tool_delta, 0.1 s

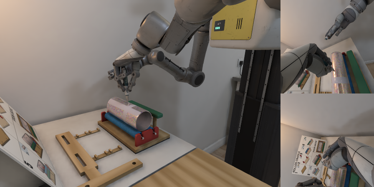R -114 141 776, -23 5 -97, -82 53 22, 3, tips 17 40 134, 26 59 135, 8 60 135, -11 46 60. L -47 168 648, -4 100 -3, 85 2 -53, 2, tips 17 -40 133, 26 -57 135, 6 -59 136, -11 -47 60. Base. Camera 351, 0 28 96, 100 -1 0

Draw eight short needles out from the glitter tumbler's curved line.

R500500500500500500497t495512495i499497499m498491495r500500500 L500498501500500500498t501491497i498504498m500506497r500500500 B500500500
